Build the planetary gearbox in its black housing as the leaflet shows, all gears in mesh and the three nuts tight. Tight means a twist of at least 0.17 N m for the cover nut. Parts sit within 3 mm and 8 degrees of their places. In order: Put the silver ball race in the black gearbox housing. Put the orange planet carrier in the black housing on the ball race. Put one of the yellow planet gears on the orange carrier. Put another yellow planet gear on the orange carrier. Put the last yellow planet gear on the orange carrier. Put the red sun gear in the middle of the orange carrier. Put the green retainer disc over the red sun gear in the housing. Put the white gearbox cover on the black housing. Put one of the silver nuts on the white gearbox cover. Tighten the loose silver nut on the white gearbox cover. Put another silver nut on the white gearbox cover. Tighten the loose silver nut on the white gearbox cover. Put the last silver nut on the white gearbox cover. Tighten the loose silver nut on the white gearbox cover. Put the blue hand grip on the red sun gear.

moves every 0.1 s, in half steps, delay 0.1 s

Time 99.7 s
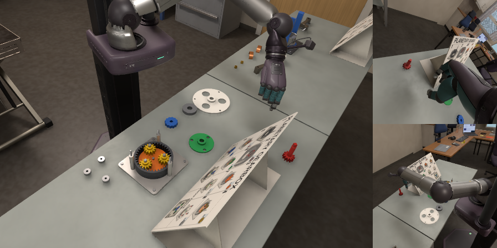C546 R583643416500600500496500400023t515520624i516573625m507543574r490540566l479539560e530576517

R578542426500452498500e533504404
R578548422500452498500e531510394
R570550423500458498500e529516393
R559552431500464498500e524522402
R542552443500472498500e519528420
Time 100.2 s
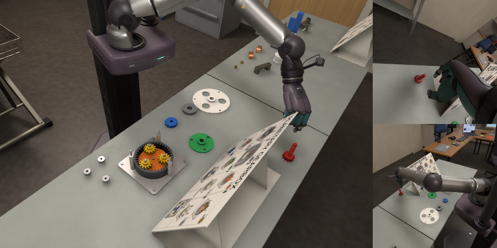C546 R600652402499600500529500404023t515520624i516573625m507543574r490540566l479539560e537577498

R527550460500478498500
R512538474
R504522487
hold
hold
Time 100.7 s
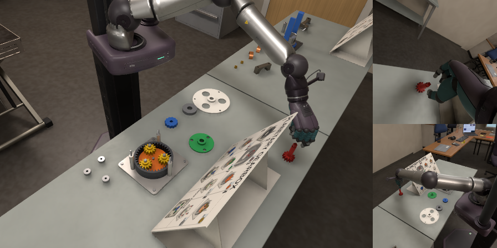C546 R605661395500600500540500408023t515520624i516573625m507543574r490540566l479539560e539581486

hold
R496500499
R496504499t501511498i501489498m500500498r500500499l500500499
R496510499t500501500i500499500m499500500r500500501l501500500
R498512500t501514497i501487497m500500499r500500499l500500499
R498514500t499499501i499500501m500500501r500500501l501500500
